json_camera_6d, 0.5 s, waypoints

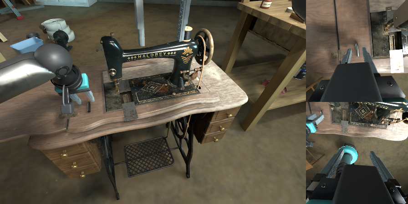R 19 -145 349, 0 70 71, 96 -19 19, 80. L -234 -8 541, -11 34 93, 96 -19 19, 32. Camera 430, 0 -70 -71
{"right": {"position": [0.019, -0.145, 0.349], "rotation": [-0.269, -0.687, 0.675, 0.963, -0.192, 0.189], "gripper": 0.080}, "left": {"position": [-0.234, -0.008, 0.541], "rotation": [-0.242, -0.919, 0.310, 0.963, -0.190, 0.189], "gripper": 0.032}}

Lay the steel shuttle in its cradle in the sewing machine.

{"right": {"position": [0.019, -0.145, 0.349], "rotation": [-0.269, -0.686, 0.676, 0.963, -0.192, 0.189], "gripper": 0.080}, "left": {"position": [-0.236, -0.003, 0.547], "rotation": [-0.242, -0.919, 0.311, 0.964, -0.189, 0.189], "gripper": 0.026}}
